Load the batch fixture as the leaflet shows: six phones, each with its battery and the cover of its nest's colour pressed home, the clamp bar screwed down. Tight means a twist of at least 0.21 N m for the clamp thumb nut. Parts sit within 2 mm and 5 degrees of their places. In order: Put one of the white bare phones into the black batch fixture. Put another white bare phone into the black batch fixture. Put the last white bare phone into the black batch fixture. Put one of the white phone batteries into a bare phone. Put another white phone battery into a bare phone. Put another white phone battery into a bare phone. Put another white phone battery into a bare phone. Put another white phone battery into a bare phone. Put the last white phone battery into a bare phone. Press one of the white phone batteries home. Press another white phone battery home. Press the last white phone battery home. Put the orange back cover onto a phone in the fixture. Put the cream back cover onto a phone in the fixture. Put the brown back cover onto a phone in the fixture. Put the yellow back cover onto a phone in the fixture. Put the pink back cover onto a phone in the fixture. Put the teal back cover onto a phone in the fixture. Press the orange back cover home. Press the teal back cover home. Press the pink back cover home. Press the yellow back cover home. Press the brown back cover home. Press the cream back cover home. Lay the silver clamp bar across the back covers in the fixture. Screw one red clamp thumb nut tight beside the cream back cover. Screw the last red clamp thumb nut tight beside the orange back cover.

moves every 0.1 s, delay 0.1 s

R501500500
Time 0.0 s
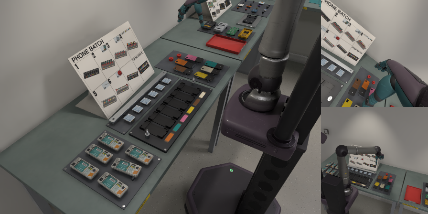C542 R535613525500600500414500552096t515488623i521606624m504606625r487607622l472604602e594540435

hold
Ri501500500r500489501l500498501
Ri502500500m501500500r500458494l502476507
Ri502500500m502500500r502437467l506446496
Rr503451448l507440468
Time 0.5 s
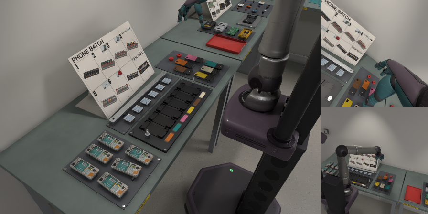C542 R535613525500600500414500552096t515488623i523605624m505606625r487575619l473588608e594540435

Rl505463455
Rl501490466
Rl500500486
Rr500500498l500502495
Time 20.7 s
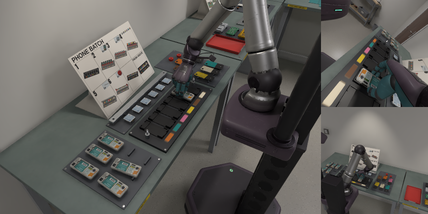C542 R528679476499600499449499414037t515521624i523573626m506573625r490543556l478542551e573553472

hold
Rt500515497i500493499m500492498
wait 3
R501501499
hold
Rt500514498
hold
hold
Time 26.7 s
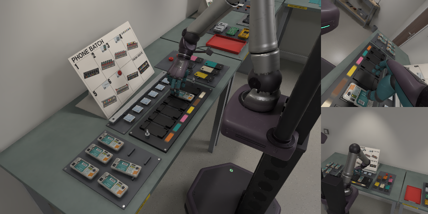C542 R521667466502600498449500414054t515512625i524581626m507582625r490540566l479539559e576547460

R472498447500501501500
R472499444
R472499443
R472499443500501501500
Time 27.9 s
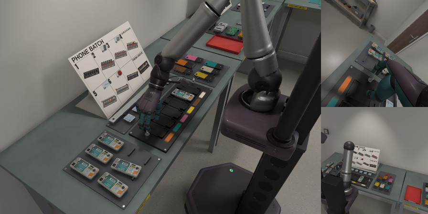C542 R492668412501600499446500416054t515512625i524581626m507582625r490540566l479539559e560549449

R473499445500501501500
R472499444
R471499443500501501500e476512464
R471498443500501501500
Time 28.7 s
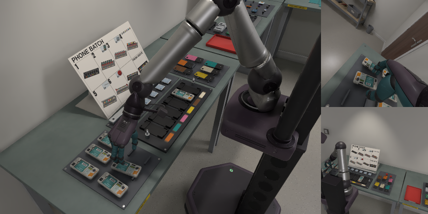C542 R472667375501600500445500417054t515512625i524581626m507582625r490540566l479539559e544557428

R479502461
R483508468
R488517476500501501500
R493524486
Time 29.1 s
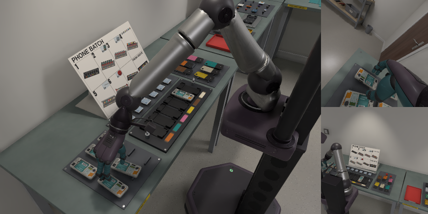C542 R464668361501600500444500417054t515512625i524581626m507582625r490540566l479539559e539563418

R498528493
R501527499
R502524501
R502519501
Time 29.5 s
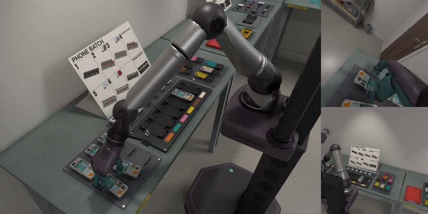C542 R462677357500600500444500417054t515512625i524581626m507582625r490540566l479539559e534568416

R502513501
hold
hold
R501500500
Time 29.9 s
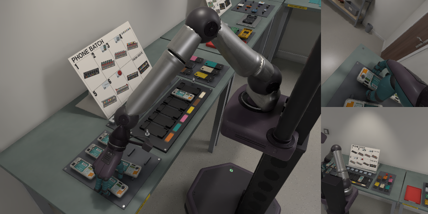C542 R462682358500600500444500417054t515512625i524581626m507582625r490540566l479539559e531571417

hold
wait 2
Rt500505500i500495500m500495500
hold
Rt500505500i500495500m500495500
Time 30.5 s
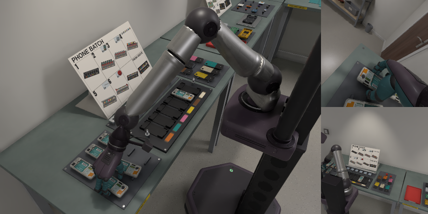C542 R462682358500600500444500417049t515514625i524578626m506579625r490540566l479539559e531571417

Rt500504500i500494500m500495500
Rt500504500i500494500m500495500
Rt500499500i500499500m500495500
Rt500508499i499497499m500498499r500500499
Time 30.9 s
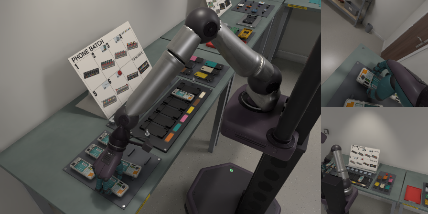C542 R462682358500600500444500417042t515516625i524573626m507574626r490540566l479539559e531571417

Rt501516497i499493498m500495498r500500497l500500498
Rt502523495i499490498m499493497
Rm499492497r500500497l501500497
Ri499488498m499490498r500500497
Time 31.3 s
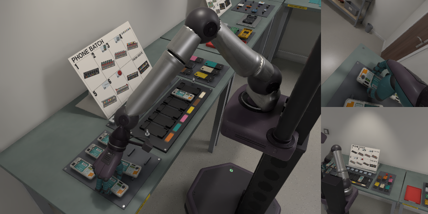C542 R462682358500600500444500417040t515519624i524573625m506574625r490540564l479539558e531571417

Rl501501498
Rr500500497l500500498
hold
Rm500490497r500501497l500500498
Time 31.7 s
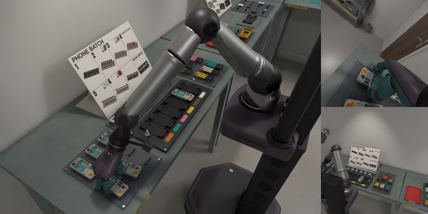C542 R462682358500600500444500417040t515519624i524573626m506573625r490540560l479540555e531571417

hold
Rt501521496r500501498l500501498
R502498501
hold
Rr500501499l500501499
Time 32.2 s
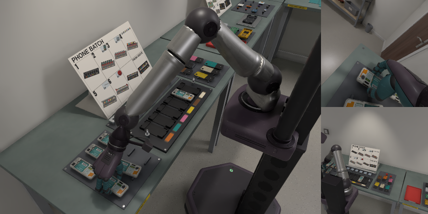C542 R462682358500600500444500417040t515518624i524573626m506573625r490541557l479540552e531571417

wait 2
R501495500t502521495r500501499l500501499
R501490500
R500484500e508493493
R501480501
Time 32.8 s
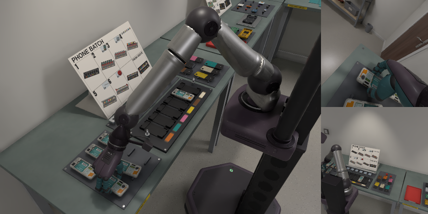C542 R462681358500600500444500417040t515518624i524573626m506573625r490542556l478542551e532570417

R501474501
R503470502
R505468507
R508470513
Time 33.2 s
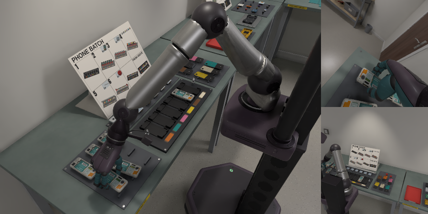C542 R462674358500600500444500417040t515518624i524573626m506573625r490543556l478542551e536567416

R512478521
R517487529500499500500
R522494537
R526497543
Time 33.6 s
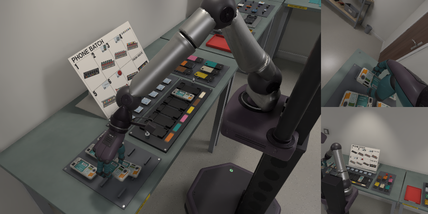C542 R465666363499600500444500417040t515518624i524573626m506573625r490543556l478542551e541561420

R528499548e517484531
R530500551500499499500
R530500553
R529499555
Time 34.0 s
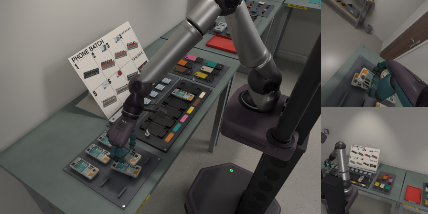C542 R474666378499600500444500417040t515518624i524573626m506573625r490543556l478542551e546555430

R529498555500499500500
R530498555
R531499554
R531499554500499500500e526490518
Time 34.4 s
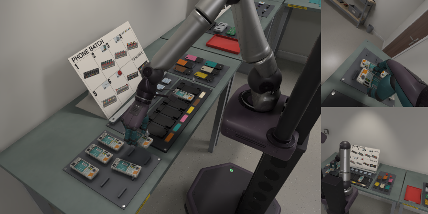C542 R483666396500600500445500416040t515518624i524573626m506573625r490543556l478542551e554551442

R531500554
R531501553500499499500
R531501554500499499500
R531501555
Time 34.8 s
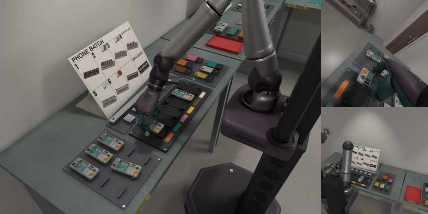C542 R493666414499600500446499416040t515518624i524573626m506573625r490543556l478542551e562548448

R531499557
R531498558501499500500
R532497558
R533498557
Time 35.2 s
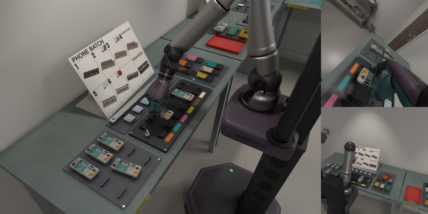C542 R502666432500600500447500415040t515518624i524573626m506573625r490543556l478542551e570546452

R531499554500499499500
R529500550
R525501544
R522502537500499500500
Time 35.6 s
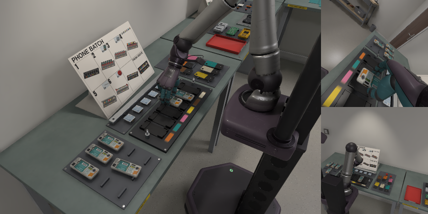C542 R512666450500600500448500415040t515518624i524573626m506573625r490543556l478542551e575546455

R517508529
R513515521
R508522514
R505526507
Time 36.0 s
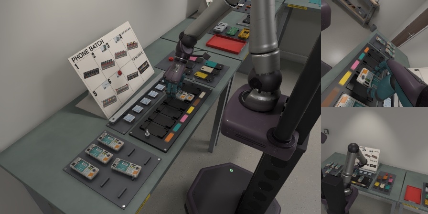C542 R518668461500600500448500414040t515518624i524573626m506573625r490543556l478542551e575547459

R503523502
R502518499
R502510499
hold
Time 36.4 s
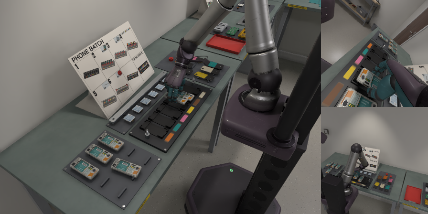C542 R519676463500600500448500414040t515518624i524573626m506573625r490543556l478542551e571550465

hold
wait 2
R501501499e497500498
R502502499
R502503499
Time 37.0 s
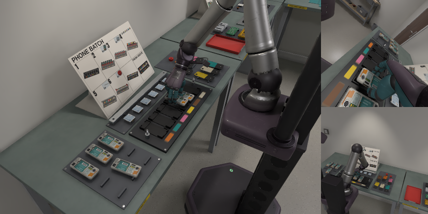C542 R519677463500600500448500414040t515518624i524573626m506573625r490543556l478542551e571551466

R503504499
R502504499
R502505499499501499500
R501504499
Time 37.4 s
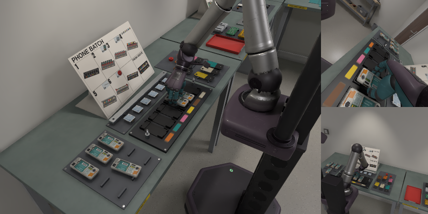C542 R520678462500600500448500414040t515518624i524573626m506573625r490543556l478542551e570551466

R501504500
hold
R501501500
hold
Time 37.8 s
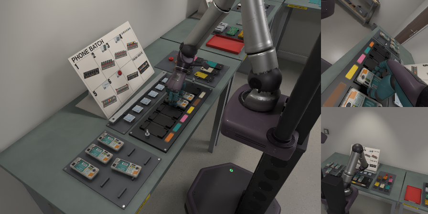C542 R520680462501600499448500415040t515518624i524573626m506573625r490543556l478542551e569552468

hold
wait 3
R500499499
hold
hold
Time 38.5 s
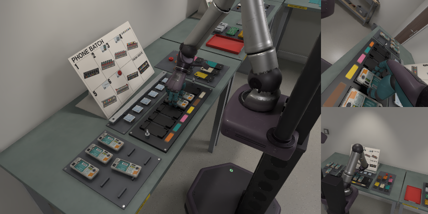C542 R520680462501600499448500415039t515518624i524573626m506573625r490543556l478542551e569552468

hold
hold
R501499500
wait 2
R501500500501500501500
hold
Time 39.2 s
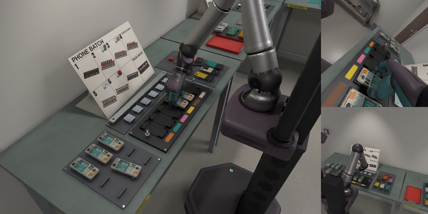C542 R520680462501600499448500415039t515518624i524573626m506573625r490543556l478542551e569552468

R500501500
R500501499
R500502499
hold
